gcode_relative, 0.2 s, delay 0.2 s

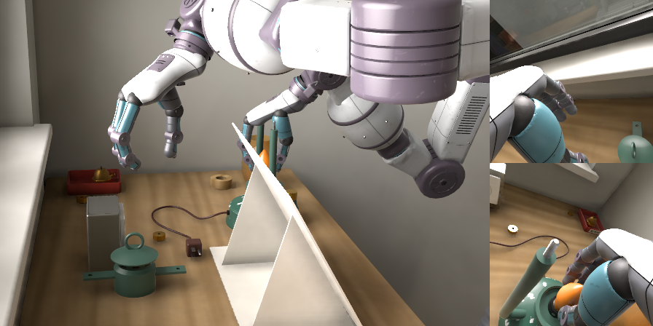R 508 -279 141, 0 1 -100, 89 -45 0, 29, tips 21 32 153, 34 81 154, 8 82 154. L 749 74 273, 0 0 -100, -76 -65 0, 61, tips 21 -17 153, 33 -99 155, 9 -99 154. Base. Camera 724 1145 598, -11 -95 -30, -99 11 3

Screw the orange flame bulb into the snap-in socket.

T1 G91 G1 X0.4 Y0.0 Z0.0 A0.0 B0.0 C-0.7 S14.7
T2 G91 G1 X0.0 Y0.0 Z0.0 A0.0 B0.0 C0.0 S61.7
